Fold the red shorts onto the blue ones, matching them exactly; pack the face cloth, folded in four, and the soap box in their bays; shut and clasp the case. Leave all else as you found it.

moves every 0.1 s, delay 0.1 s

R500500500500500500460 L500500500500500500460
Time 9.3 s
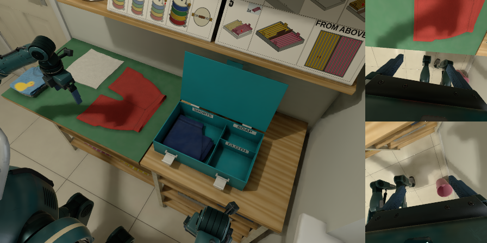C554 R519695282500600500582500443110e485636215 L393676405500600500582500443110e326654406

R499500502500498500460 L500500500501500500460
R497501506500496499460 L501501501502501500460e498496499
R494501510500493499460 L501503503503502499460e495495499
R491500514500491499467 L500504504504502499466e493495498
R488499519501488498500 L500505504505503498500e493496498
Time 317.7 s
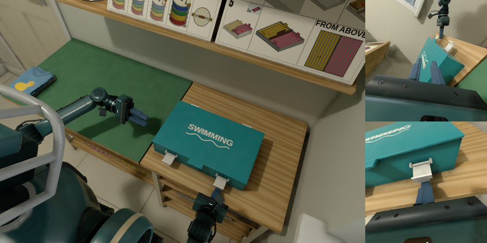C554 R537726332538550578590500456000e481705223 L468692386588512454477595482024e358693369

R501499501
R501498502500500499500
R501495500
R499493498
R499491497
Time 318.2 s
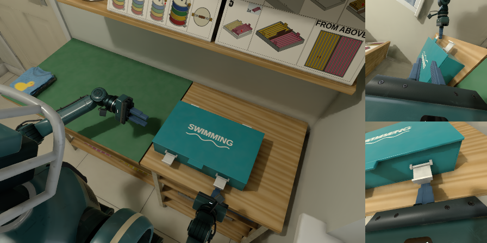C554 R537725332539550578590500455000e482705223 L468692386588512454477595482024e358693369

R499489498
R500488500e500501502
R500487501
R501488503
R502488504
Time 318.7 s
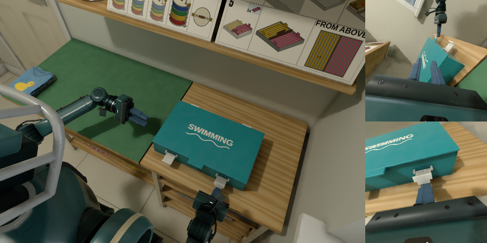C554 R537719331539550577590500455000e482705223 L468692386588512454477595482024e358693369

R503490504
R502492504
R502494504
R501495503
R501497502
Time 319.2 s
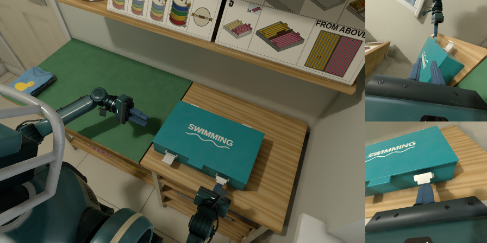C554 R538714333539550577590500455000e485706226 L468692386588512454477595482024e358693369

R500499501
hold
hold
hold
R501499501
R501498502
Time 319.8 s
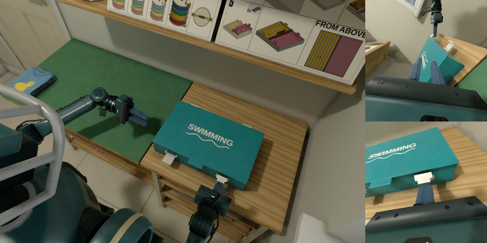C554 R538714334539550578590500455000e485706226 L468692386588512454477595482024e358693369

R501497502
R500497502
R501497502
R502498502
R502499503
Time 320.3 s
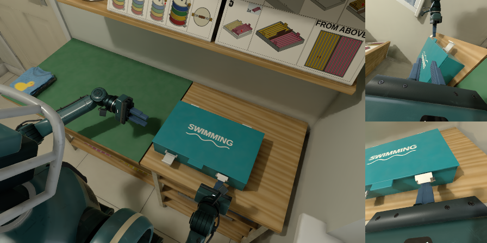C554 R539712335539550577590500456000e487707227 L468692386588512454477595482024e358693369

R502499503
R501499503
R501499503
R501500503
R502500503
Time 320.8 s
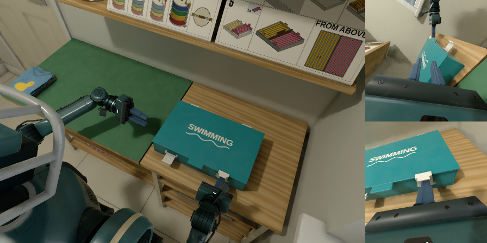C554 R539712337539550578590500455000e488708229 L468692386588512454477595482024e358693369

R502500503
R502500504
R501501504
R501501504
R499500500
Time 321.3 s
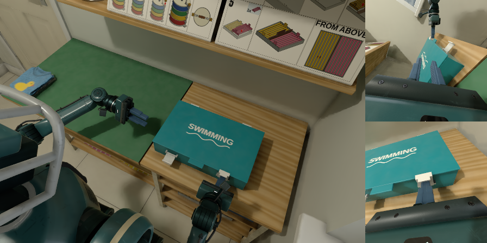C554 R540712338539550577589500455000e489708230 L468692386588512454477595482024e358693369

hold
R500500499
hold
hold
hold
R500501500e506497496
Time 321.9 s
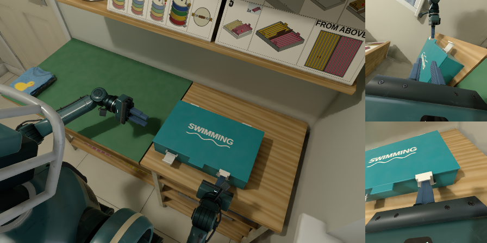C554 R540711338539550578590500455000e489708230 L468692386588512454477595482024e358693369

Re517490489
Re527483484
Re530480484
Re530479486
Re529478488
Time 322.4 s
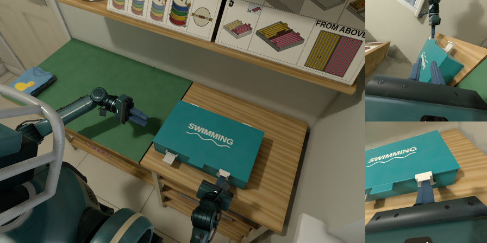C554 R540712337539550577589500455000e501700223 L468692386588512454477595482024e358693369

Re529477490
R499500499e526478492
R498500497e515485493
R496500494
R494503489
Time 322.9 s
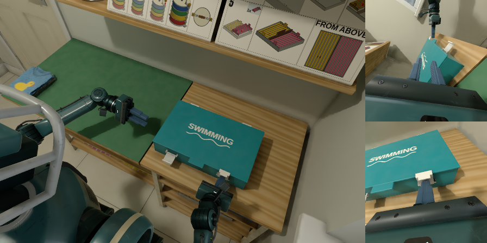C554 R539712336539550577590500455000e511691219 L468692386588512454477595481024e358693369

R491506487
R486510490500499501500
R482513496500498501500
R478514503500497500500
R476513507
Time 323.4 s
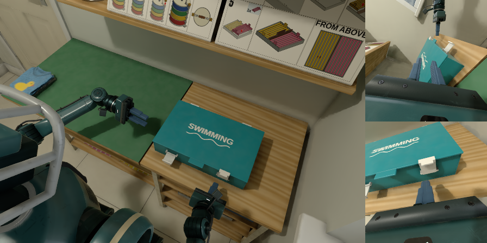C554 R532716332537550578590500457000e505691215 L468692386588512454477595482024e358693369

R476510510500498500500
R477509510500498500500
R478509510500498500500
R478508510500497500500
R477507511
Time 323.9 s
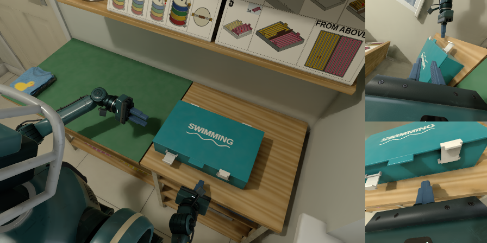C554 R519722338534550580592500461000e494700219 L468692386588512454477595482024e358693369

R478507513500498500500
R478506515500498500500
R479506516500497500500
R479505516
R480504516500498500500
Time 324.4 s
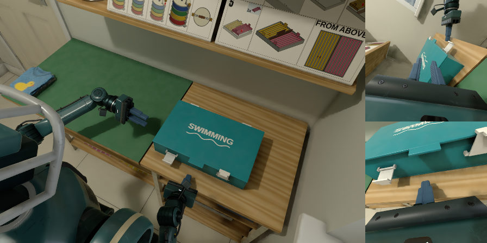C554 R507725346531550581594500465000e487706226 L468692386588512454477595482024e358693369

R479503515500498500500
R478502514500498500500
R476502513e487508513
R476501513500499501500e487507513
R478500511500499501500e485506511
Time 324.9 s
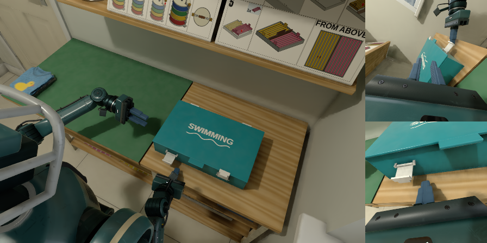C554 R495727353528550582594500467000e479711234 L468692386588512454477595482024e358693369

R481500509500499500500
R486500507
R490500505500499500500
R495500503
hold
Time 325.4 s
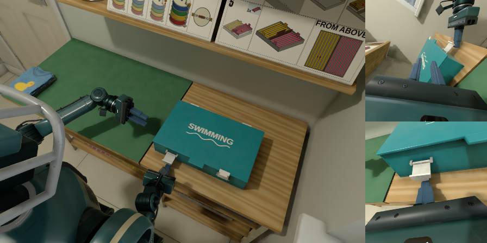C554 R488727356527550582595500469000e474712237 L468692386588512454477595482024e358693369

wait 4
R500501499
hold
hold
hold
R499498500e503500501
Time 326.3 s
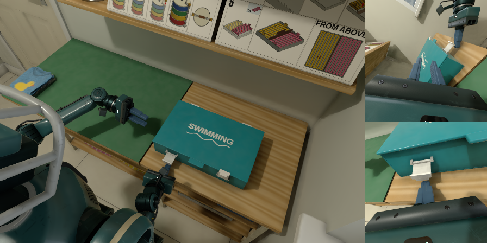C554 R488727356527550582595500469000e474712237 L468692386588512454477595482024e358693369

R498495501e506501502
R499493501e505501503
R500492499e502500502
R499489498e501500501
R499488497e500500501
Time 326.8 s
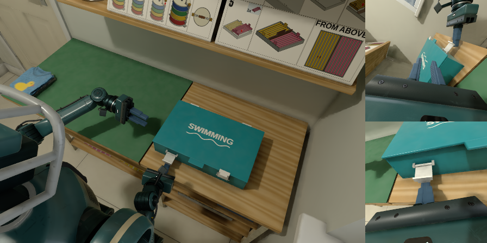C554 R488723356527550582595500468000e476713237 L468692386588512454477595482024e358693369

R499487499e501501503
R500487501e501502505
R501486503e502502508
R502487504e503502509
R503489504e503502509
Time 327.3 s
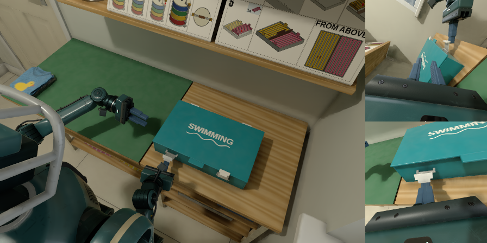C554 R488716356527550582595500469000e477713240 L468692386588512454477595482024e358693369

R503491504e502503508
R502493503e501502507
R501495502e501501505
Re501501503
R500500501
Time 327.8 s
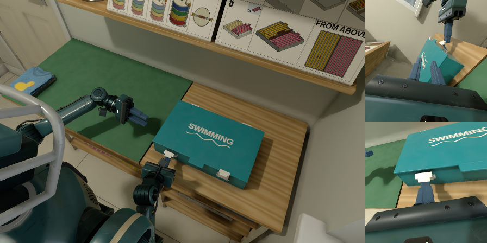C554 R489713358527550582595500469000e478714243 L468692386588512454477595482024e358693369

hold
hold
R500500500
R501499501
R501498502
R501498502
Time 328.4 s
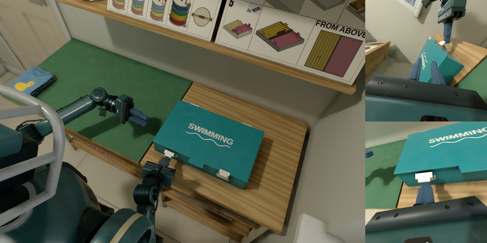C554 R489712358527550582595500469000e478715244 L468692386588512454477595482024e358693369

R501498503500501500500
R502498503
R501498503
R502499503500500499500
R501499503
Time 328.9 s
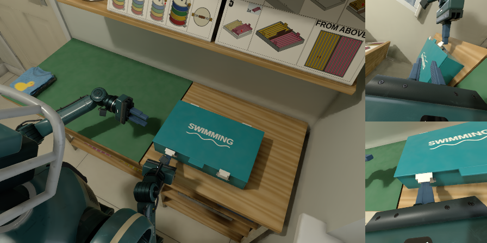C554 R490712360528550582595500468000e478715246 L468692386588512454477595482024e358693369

R501500503
R502500503
R502500503
R502500503
R502500503
